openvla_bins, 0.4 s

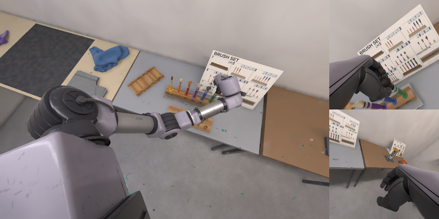R 388 410 444, 0 37 93, 90 -40 16, 24, tips 15 27 124, 22 66 125, 5 66 125, -11 40 66, -27 38 60. L 321 -118 782, 1 37 93, -32 88 -35, 22, tips 15 -27 124, 22 -64 125, 5 -63 125, -12 -43 56, -28 -40 51. Base. Head 64 68. Camera 1684, 0 -37 -93

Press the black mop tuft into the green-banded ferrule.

128 128 128 128 128 128 64 128 128 128 128 128 128 128 128 128 128 128 128 128 128 128 128 130 133 128 128 127 17 128 128 128 128 128 128 128 128 128 128 128 128 128 128 128 128 128 128 128 128
